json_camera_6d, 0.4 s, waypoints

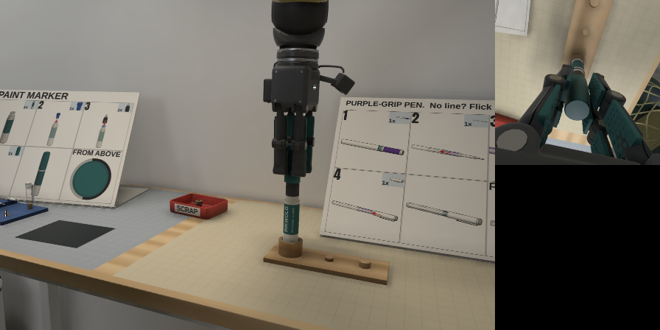R 73 -4 627, -2 98 18, -40 16 -90, 23. Camera 269, 2 -98 -18
{"arm": {"position": [0.073, -0.004, 0.627], "rotation": [0.916, 0.092, -0.390, -0.400, 0.157, -0.903], "gripper": 0.023}}

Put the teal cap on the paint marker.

{"arm": {"position": [0.072, 0.011, 0.630], "rotation": [0.916, 0.091, -0.391, -0.401, 0.156, -0.903], "gripper": 0.000}}
